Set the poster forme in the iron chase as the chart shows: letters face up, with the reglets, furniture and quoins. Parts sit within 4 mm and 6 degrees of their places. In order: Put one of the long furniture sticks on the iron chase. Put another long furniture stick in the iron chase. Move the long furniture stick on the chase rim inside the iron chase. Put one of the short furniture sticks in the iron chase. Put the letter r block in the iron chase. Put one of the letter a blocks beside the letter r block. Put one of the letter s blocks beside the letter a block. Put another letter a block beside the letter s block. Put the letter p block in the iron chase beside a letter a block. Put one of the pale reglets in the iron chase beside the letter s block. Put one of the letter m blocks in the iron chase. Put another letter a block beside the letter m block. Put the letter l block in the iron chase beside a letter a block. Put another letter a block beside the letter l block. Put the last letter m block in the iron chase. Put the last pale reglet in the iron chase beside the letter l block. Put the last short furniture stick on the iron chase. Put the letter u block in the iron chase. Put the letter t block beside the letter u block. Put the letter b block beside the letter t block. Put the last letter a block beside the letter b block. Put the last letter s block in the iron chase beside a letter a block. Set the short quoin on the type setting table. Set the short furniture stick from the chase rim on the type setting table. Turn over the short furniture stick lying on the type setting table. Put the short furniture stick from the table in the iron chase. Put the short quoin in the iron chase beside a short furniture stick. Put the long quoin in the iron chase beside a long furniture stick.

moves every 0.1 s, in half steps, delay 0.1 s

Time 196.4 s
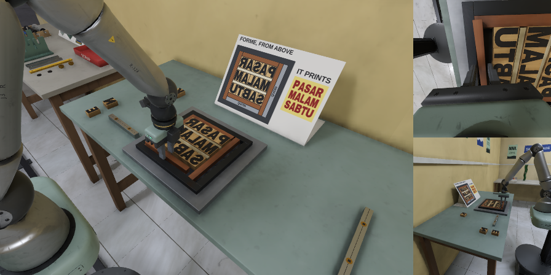C540 R464633388492600505562501578026e431504341

hold
R498500501502500499481
hold
R500500500
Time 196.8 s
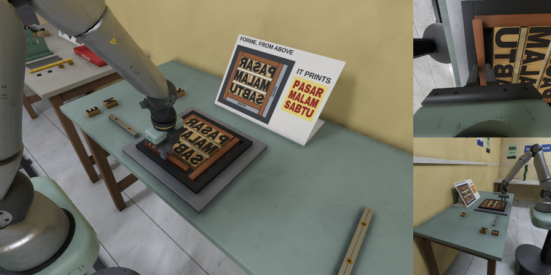C540 R464633388492600506562500578016e432504342

hold
R500496500
R500472500
R499448503
R492450518497502503500
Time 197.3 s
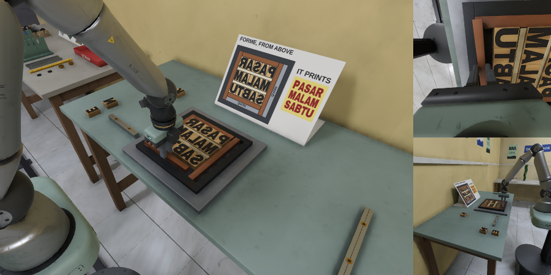C540 R464631388492600506562500578016e430503340

R485466543495504509500
R473482567492510516500
R461492583488516524500
R455496592487518527500e533534564
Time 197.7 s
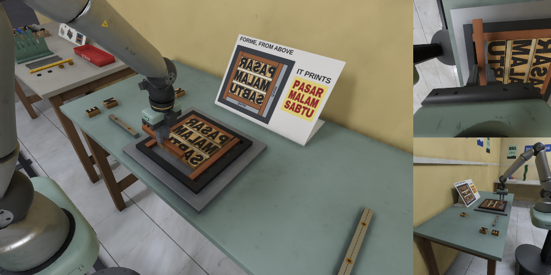C540 R460622397486599503566507575016e428503342

R456496594485518528500
R455496592485516526500
R457498591483516527500
R457498591483518527500
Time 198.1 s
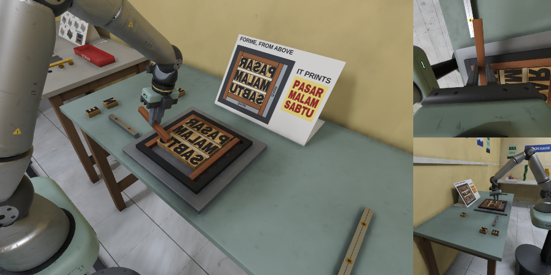C540 R450622418466594494571530564016e435512357

R459498590482518525500
R457500591479516524500
R457504591479516524500
R456514589479516524500
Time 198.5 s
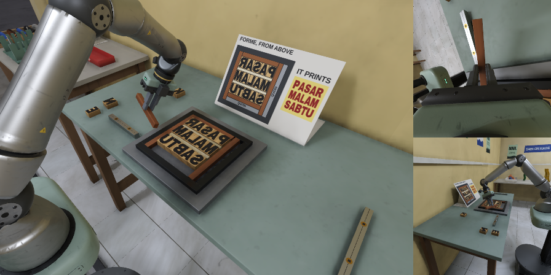C540 R440621438448584486571552548016e441526374

R457524585479514524500
R465542573479512524500
R473556556480512521500
R486558534483510518500
